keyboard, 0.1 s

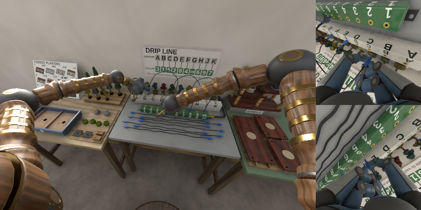R 95 602 639, 9 71 70, 9 -71 70, 0, tips 0 32 123, 14 1 176, 0 -28 67, -15 1 176. L -77 566 757, 59 69 42, -56 72 -40, 0, tips 0 -32 123, 15 0 176, 0 28 67, -14 -1 176. Base. Camera 700, 0 68 73, 100 0 0

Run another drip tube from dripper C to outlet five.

R> d1 f4 w5 L> d8 f4 w6
